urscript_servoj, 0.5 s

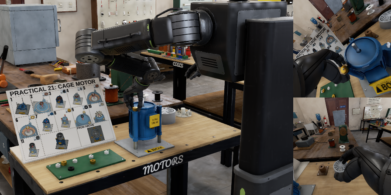R joints 41 70 -64 114 31 -28 102, 526 -223 1022, 23 67 -71, 95 -32 0, 35, tips 13 15 104, 20 63 105, 5 63 105, -8 34 56, -18 33 50. L joints 78 42 -113 121 27 -77 107, 455 132 951, 0 0 -100, -99 -17 0, 30, tips 13 -18 104, 20 -60 105, 6 -61 105, -8 -34 55, -18 -33 50. Torso joints 844. Base. Camera -795 942 1412, 79 -55 -27, -57 -82 -1
servoj([0.7083, 1.2218, -1.1186, 1.9947, 0.5432, -0.4811, 1.7825]) # right
rq_move(145) # right
set_thumb([0.013, 0.015, 0.104]) # right
set_index([0.020, 0.063, 0.105]) # right
set_middle([0.005, 0.063, 0.105]) # right
set_ring([-0.008, 0.034, 0.056]) # right
set_little([-0.018, 0.033, 0.050]) # right
servoj([1.3627, 0.7277, -1.9675, 2.1158, 0.4754, -1.3465, 1.8700]) # left
rq_move(160) # left
set_thumb([0.013, -0.018, 0.104]) # left
set_index([0.020, -0.060, 0.105]) # left
set_middle([0.006, -0.061, 0.105]) # left
set_ring([-0.008, -0.034, 0.055]) # left
set_little([-0.018, -0.033, 0.050]) # left
set_torso([0.844])
set_base([0.000, 0.000, 0.0000])

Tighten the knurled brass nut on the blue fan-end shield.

set_thumb([0.012, 0.016, 0.104]) # right
set_middle([0.005, 0.062, 0.105]) # right
set_little([-0.017, 0.033, 0.050]) # right
servoj([1.3625, 0.7285, -1.9677, 2.1170, 0.4751, -1.3465, 1.8701]) # left
rq_move(208) # left
set_thumb([0.013, -0.025, 0.104]) # left
set_index([0.020, -0.050, 0.105]) # left
set_middle([0.006, -0.052, 0.105]) # left
set_base([0.000, 0.000, -0.0002])
